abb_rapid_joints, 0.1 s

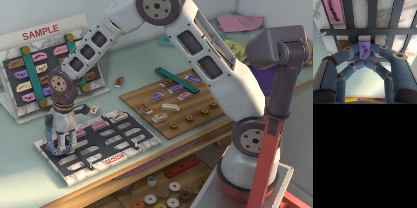R joints -14 35 108 9 31 -149, 833 152 40, 9 10 -99, -90 43 -4, 20, tips 18 -18 147, 18 18 147, -18 6 143, -18 -8 143. Torso joints 383. Base. Camera 94 1056 1051, 34 -73 -59, -89 -46 5
MoveAbsJ [-13.7,35.2,108.1,8.8,30.6,-148.6], vmax, fine, tool0;
g_MoveTo 20.3;
Set_thumb [18.2,-18.1,146.6];
Set_index [18.4,18.3,146.8];
Set_middle [-18.4,6.2,142.5];
Set_ring [-18.4,-8.3,143.0];
Set_torso [383.1];
Set_base [0.0,0.0,0.0];

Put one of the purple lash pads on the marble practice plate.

MoveAbsJ [-13.6,35.3,108.2,8.8,30.6,-148.7], vmax, fine, tool0;
g_MoveTo 21.6;
Set_thumb [18.3,-17.8,146.0];
Set_index [18.4,19.1,146.7];
Set_middle [-18.4,6.3,142.3];
Set_ring [-18.4,-9.8,142.9];
Set_base [0.1,0.1,0.0];
